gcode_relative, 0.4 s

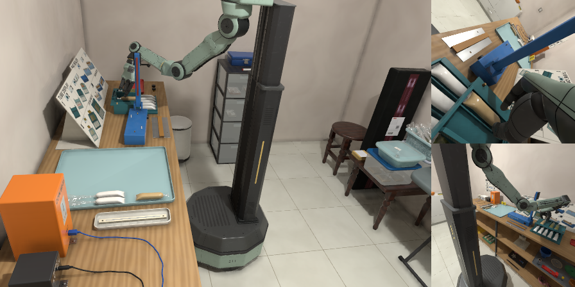R 598 -332 114, 33 -6 -94, 4 100 -5, 17, tips 20 32 148, 20 81 150, 8 54 84, -13 48 78. Base. Camera 475 1508 836, -21 -84 -50, -98 18 9

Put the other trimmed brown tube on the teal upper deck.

G91 G1 X-60.1 Y7.5 Z8.3 A4.3 B-5.9 C-11.7 S16.2
M100 (middle) 0.2 -0.2 2.5
M100 (ring) 0.0 0.2 0.9
